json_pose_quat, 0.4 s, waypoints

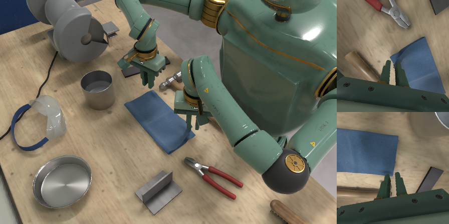R 402 -233 51, 1 0 -100, 30 -95 0, 14. L 400 -11 50, 0 0 -100, 71 -71 0, 13. Camera 779 351 747, -39 -50 -78, -78 62 0
{"right": {"position": [0.402, -0.233, 0.051], "rotation": [0.002, -0.988, -0.153, -0.004], "gripper": 0.014}, "left": {"position": [0.400, -0.011, 0.050], "rotation": [0.000, 0.924, 0.383, -0.003], "gripper": 0.013}}

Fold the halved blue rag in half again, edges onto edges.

{"right": {"position": [0.412, -0.224, 0.069], "rotation": [0.001, -0.988, -0.153, -0.004]}, "left": {"position": [0.408, -0.020, 0.067], "rotation": [0.000, 0.924, 0.382, -0.003]}}
